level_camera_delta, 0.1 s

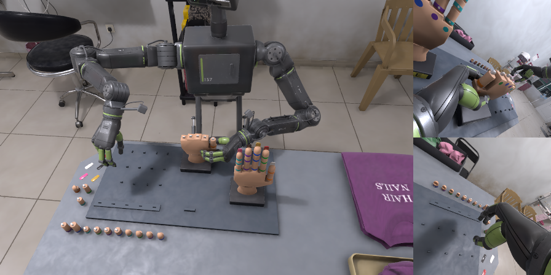R -338 715 551, -4 100 -8, -34 -9 -94, 41, tips 15 19 125, 24 75 125, 6 75 125, -10 40 66, -21 40 59. L -36 769 619, -98 15 11, 11 1 99, 22, tips 15 -28 124, 25 -65 125, 6 -65 125, -11 -43 56, -22 -41 51. Base. Camera 871, -3 75 66, 100 4 0

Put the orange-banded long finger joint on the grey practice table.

R552480511501486500499t500500499i500499500r500500500l500500500 L500503500500500500485t501470488i497516494m500514494r500500500l500500500 B500500500
